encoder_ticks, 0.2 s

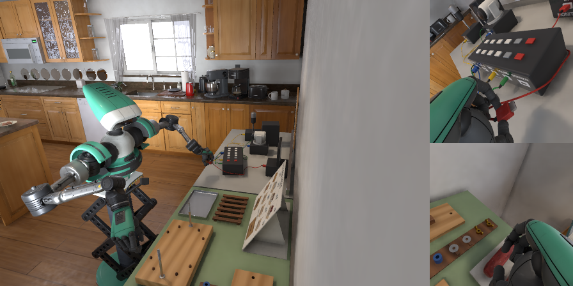R joints 81 87 -57 99 59 -81 82, 517 -536 273, 31 14 -94, 42 -91 0, 11, tips 17 28 106, 17 66 108, 6 44 74, -10 40 66, -22 40 59. L joints 59 84 -68 130 37 -99 120, 405 408 85, 10 9 -99, -30 -95 -12, 6, tips 18 -32 106, 18 -61 109, 6 -45 63, -10 -43 56, -22 -42 51. Torso joints 253. Base. Camera 972 -1087 899, -30 87 -38, 95 32 -3
2969,3034,1394,3171,2724,1130,2979,11,17,28,106,17,66,108,6,44,74,-10,40,66,-22,40,59,2717,3002,1278,3524,2474,916,3411,6,18,-32,106,18,-61,109,6,-45,63,-10,-43,56,-22,-42,51,253,0,0,2048

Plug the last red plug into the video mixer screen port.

2969,3034,1394,3171,2724,1130,2978,11,18,29,106,17,65,108,6,44,74,-10,40,66,-21,40,59,2707,2906,1283,3395,2498,800,3506,0,19,-45,99,21,-44,98,6,-45,64,-10,-43,56,-21,-41,51,253,0,0,2048
